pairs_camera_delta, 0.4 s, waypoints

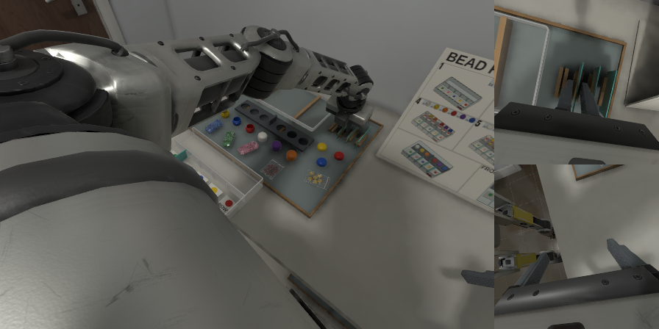R 310 210 342, -35 24 90, 71 -56 42, 110. L 302 -120 729, 28 31 91, 74 53 -41, 16. Base. Head 50 53. Camera 1343, 0 -61 -80

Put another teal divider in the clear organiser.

L: position x=+0 y=-1 z=-2 rotation rx=+0.4 ry=+0.0 rz=+0.0 grip=-15 | base forward=+0 left=+0 turn_left=+0.0
